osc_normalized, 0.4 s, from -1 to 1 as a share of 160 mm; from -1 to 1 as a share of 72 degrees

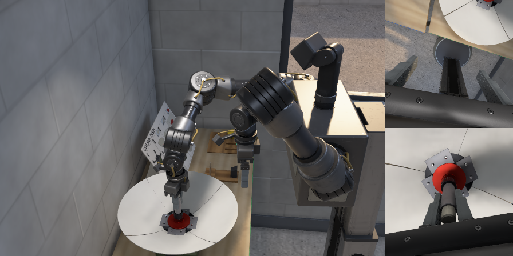R 533 -3 216, 0 1 -100, -32 -95 0, 23. L 300 125 470, 0 0 -100, 0 -100 0, 110. Base. Camera 362 1243 1351, 7 -84 -54, -100 -6 -3

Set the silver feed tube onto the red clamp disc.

[-0.004, 0.007, -0.032, 0.000, 0.000, 0.000, 0.99, 0.000, 0.000, 0.000, 0.000, 0.000, 0.000, -1.00, 0.000, 0.000, 0.000]
